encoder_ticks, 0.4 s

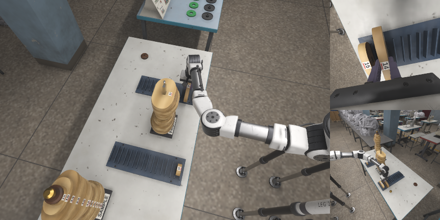R joints -2 76 91 74 -76 -85 17, 727 -360 83, 1 0 -100, 100 0 1, 21. Torso joints 673. Base. Camera 697 348 1057, 11 -47 -88, -97 -25 1
2030,2911,3083,2893,1180,1082,2236,21,673,0,0,2048

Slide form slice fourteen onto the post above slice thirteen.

2019,2953,3042,2928,1152,1025,2221,0,673,0,0,2048
